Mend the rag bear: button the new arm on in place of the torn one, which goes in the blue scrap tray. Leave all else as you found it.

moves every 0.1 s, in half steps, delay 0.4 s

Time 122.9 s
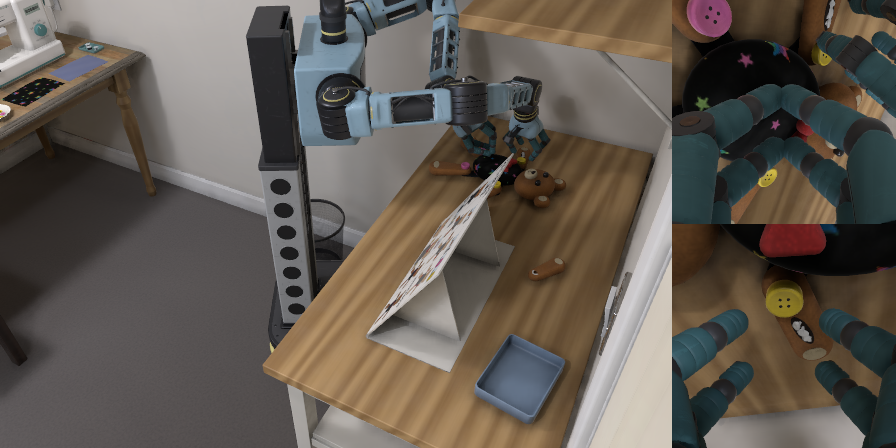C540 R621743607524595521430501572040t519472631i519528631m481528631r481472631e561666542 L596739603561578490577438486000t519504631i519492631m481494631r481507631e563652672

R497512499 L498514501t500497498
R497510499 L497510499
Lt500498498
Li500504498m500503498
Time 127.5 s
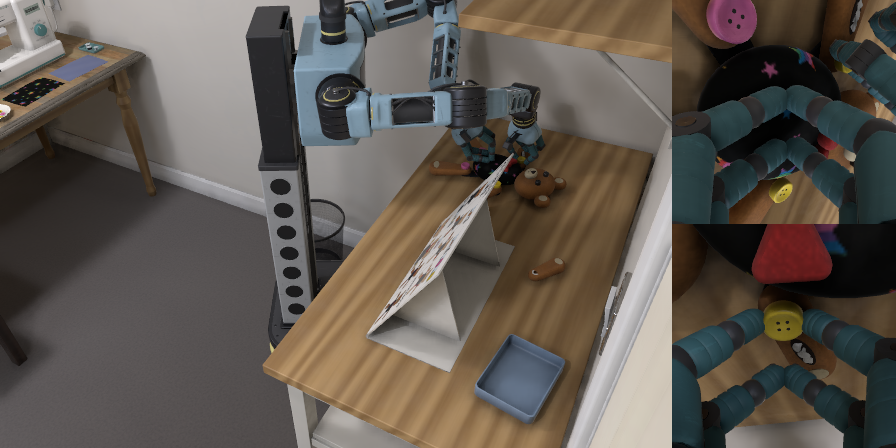C540 R621747607524595521431501572018t519483630i519517630m481506627r481494627e561667543 L596744603561578490577438487000t519508630i519495628m481496628r481508631e564654670

Rt500514495i501479491m500492496r500508496
hold
hold
hold
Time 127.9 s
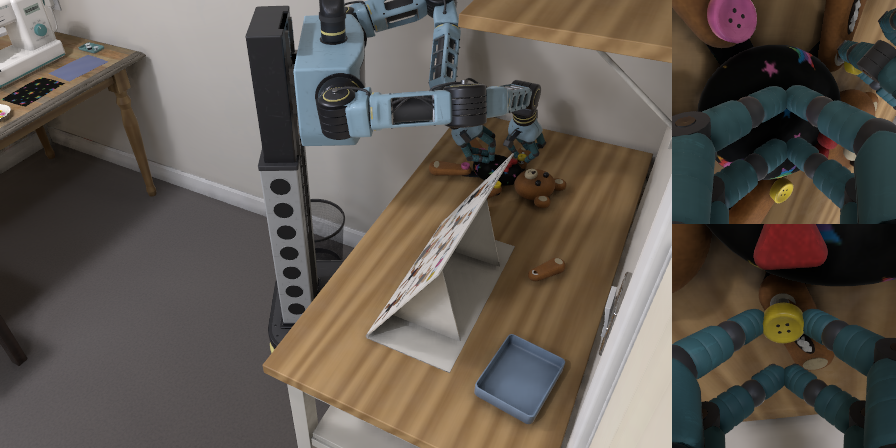C540 R621745607524595521430501572017t519483630i519517630m481506627r481494627e561667542 L596744603561578490577438487000t519507630i519495628m481495628r481508630e564655670

hold
R498496501
R500494500
R500488500t500513495i501480491
R500486500
R497484499
R497482499
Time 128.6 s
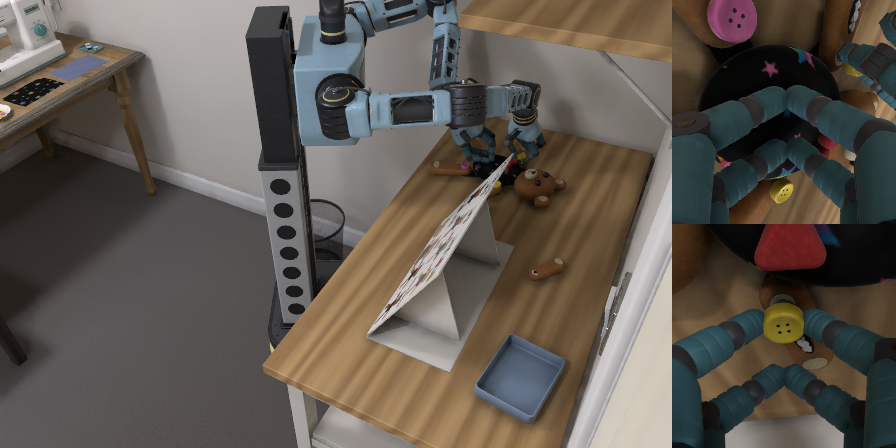C540 R621745607524595521430501572017t519483630i519517630m481506627r481494627e561666542 L596744603561578490577438487000t519507630i519495628m481495628r481509630e564655670

R499482498
R500482500
R500486500
R498490501
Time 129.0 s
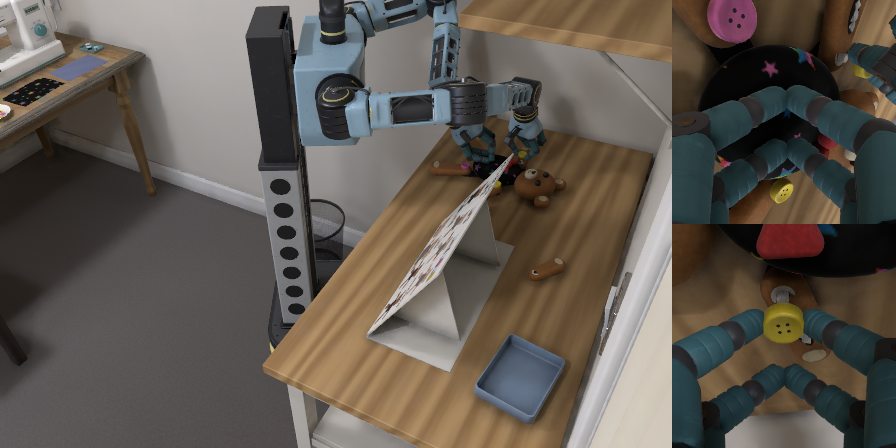C540 R621743607524595521430501572017t519483630i519517630m481506627r481494627e561666542 L596744603561578490577438487000t519507630i519495628m481495628r481509630e564655670

R497494499i501480491
Ri501480491
Ri501480491
Ri501480491
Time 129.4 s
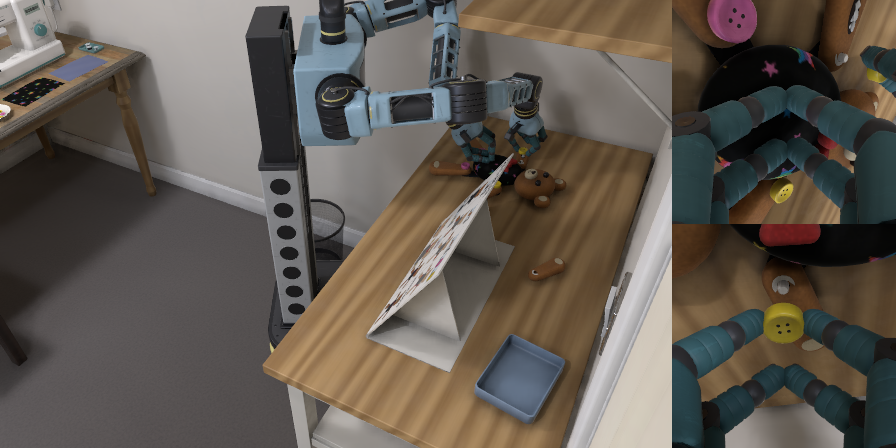C540 R621740607524595521431501572017t519483630i519517630m481506627r481494627e561664542 L596744603561578490577438487000t519507630i519495628m481495628r481509630e564655670

Ri501479491
R499498498i501479491 Lt500499500i500498501
R499490491i501480491 L495496503t500507501i500490502m500492502r500504500
R500482484i501480491 L489486504501500502500t500521502i500476504m500478504r500518502
R497474476i501480491 L485476506t500529501i500469503m500469503r500527501
R494468471i501479490 L482468508502502503500i500471501m500470501
R493464465i502479490 L483466510503502505500t500511499i500478499m500473500
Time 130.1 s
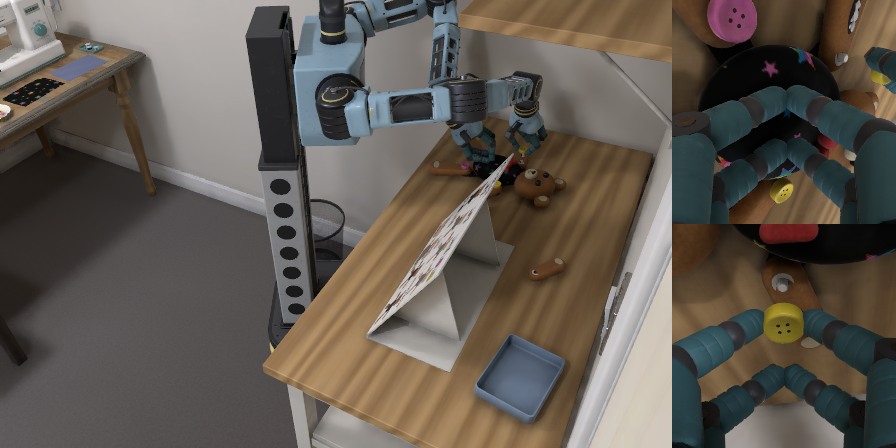C540 R621739607524595521430501572017t519483630i519517630m481506627r481494627e561663541 L596744603561578490577438487000t519508631i519494628m481495628r481509630e564655670

R491462461i502479490 L487464510502502508500i500492499m500489499
R490460459i502480491 L491470512503502510500t500500499i500500499m500499500
R486460457i502479491 L497478515504502511500i500504500
R482460457i502479491 L508486518506504515500t500499500m500503501
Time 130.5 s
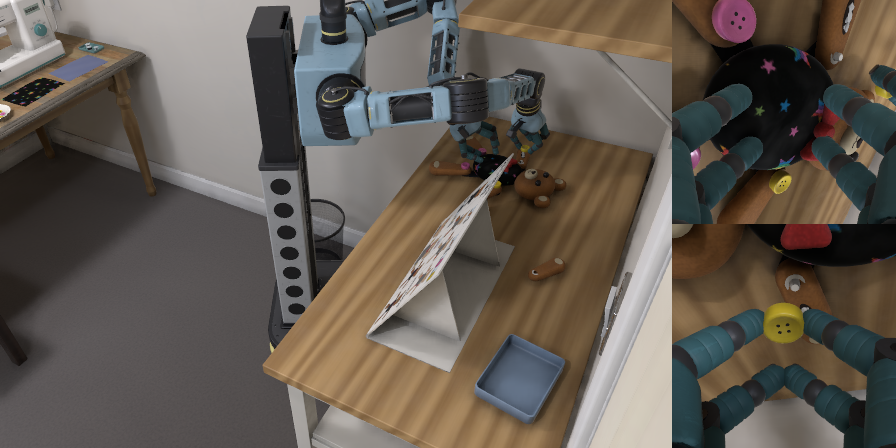C540 R620734603524595521431501572017t519483630i519517630m481506627r481494627e559660536 L594740604560579490578439486054t519536632i519466631m481468631r481532632e563651673

R479462457i502479491 L521490520508506521500m500502500r500499499e491486519
R476464459i502479491 L535492524509506527500t500499500
R474466460i502479491 L549492524510508529500m500501500r500499500
R469468463i502479490 L558494524509510532500t500499500i500501500m500501500
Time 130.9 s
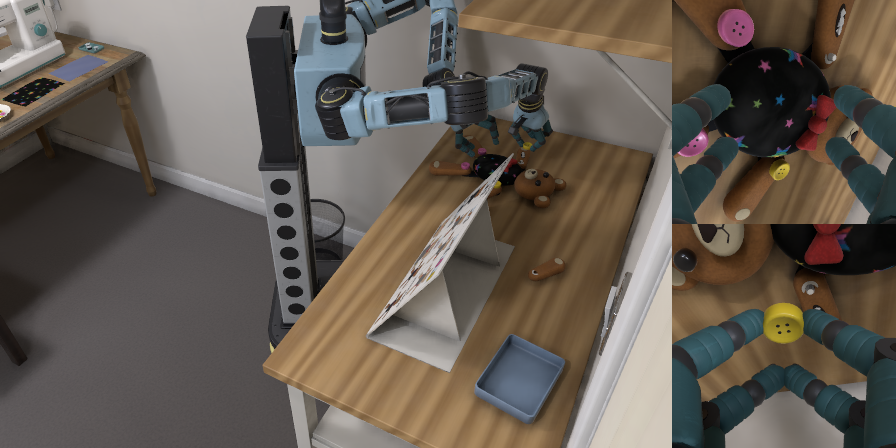C540 R619728596524595521431501572017t519483630i519517630m481506627r481494627e557657530 L592735606556583491581444484058t519537631i519462630m481463631r481536631e561648676

R465470465i502479490 L562496522509510532500
R459474466i502479490e472482461 L557498518508508530500
R454476465i502479491e469482460 L553498511507508528500
R449476465501498502500i502479491e467484459 L548504507505508525500
